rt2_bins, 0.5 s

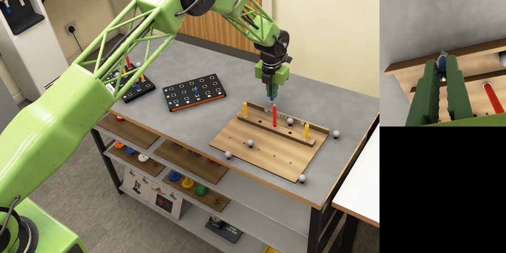R 1032 -125 72, 0 0 -100, 1 -100 0, 11. Base. Camera 32 -697 1034, 51 53 -68, 61 -78 -15

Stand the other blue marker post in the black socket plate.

0 136 217 135 128 128 133 255 128 128 128
